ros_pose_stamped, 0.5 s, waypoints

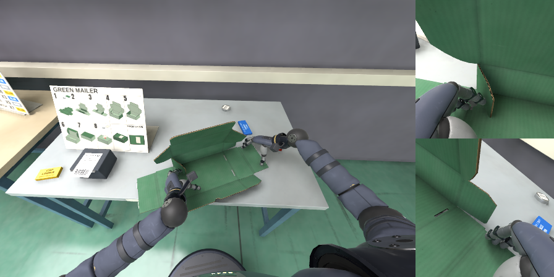R 525 -298 17, -6 25 -97, 90 44 5, 96, tips 15 -13 122, 21 106 124, 4 106 125, -13 107 121, -28 103 103. L 441 16 34, 41 -49 -77, -77 -64 0, 96, tips 15 13 123, 21 -98 126, 4 -107 126, -13 -107 122, -28 -105 102. Base. Head -10 48. Camera 124 -11 623, 66 -12 -74, -17 -98 0
right_pose: {position: {x: 0.5246, y: -0.2978, z: 0.0169}, orientation: {x: -0.523, y: -0.843, z: -0.089, w: 0.091}}
right_gripper: {position: 0.0960}
right_thumb: {thumb_x: 0.0147, thumb_y: -0.0130, thumb_z: 0.1219}
right_index: {index_x: 0.0212, index_y: 0.1058, index_z: 0.1242}
right_middle: {middle_x: 0.0038, middle_y: 0.1064, middle_z: 0.1253}
right_ring: {ring_x: -0.0125, ring_y: 0.1068, ring_z: 0.1214}
right_little: {little_x: -0.0278, little_y: 0.1033, little_z: 0.1029}
left_pose: {position: {x: 0.4410, y: 0.0165, z: 0.0343}, orientation: {x: 0.853, y: -0.397, z: 0.308, w: 0.145}}
left_gripper: {position: 0.0960}
left_thumb: {thumb_x: 0.0147, thumb_y: 0.0126, thumb_z: 0.1229}
left_index: {index_x: 0.0208, index_y: -0.0981, index_z: 0.1260}
left_middle: {middle_x: 0.0040, middle_y: -0.1067, middle_z: 0.1257}
left_ring: {ring_x: -0.0128, ring_y: -0.1073, ring_z: 0.1220}
left_little: {little_x: -0.0278, little_y: -0.1048, little_z: 0.1020}
base: {forward: 0.0000, left: 0.0000, turn_left: 0.000}
head: {pan: -0.174, tilt: 0.839}

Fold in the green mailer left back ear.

right_pose: {position: {x: 0.5216, y: -0.2982, z: -0.0010}, orientation: {x: -0.526, y: -0.840, z: -0.086, w: 0.101}}
right_gripper: {position: 0.0889}
right_thumb: {thumb_x: 0.0138, thumb_y: -0.0080, thumb_z: 0.1228}
right_index: {index_x: 0.0212, index_y: 0.1057, index_z: 0.1242}
right_middle: {middle_x: 0.0019, middle_y: 0.1024, middle_z: 0.1273}
right_little: {little_x: -0.0279, little_y: 0.1043, little_z: 0.1026}
left_pose: {position: {x: 0.4791, y: -0.0173, z: 0.0338}, orientation: {x: 0.886, y: -0.317, z: 0.318, w: 0.116}}
left_gripper: {position: 0.0957}
left_thumb: {thumb_x: 0.0148, thumb_y: 0.0126, thumb_z: 0.1231}
left_index: {index_x: 0.0208, index_y: -0.0931, index_z: 0.1270}
left_middle: {middle_x: 0.0039, middle_y: -0.1063, middle_z: 0.1249}
left_ring: {ring_x: -0.0128, ring_y: -0.1072, ring_z: 0.1220}
left_little: {little_x: -0.0278, little_y: -0.1047, little_z: 0.1021}
head: {pan: -0.173, tilt: 0.838}
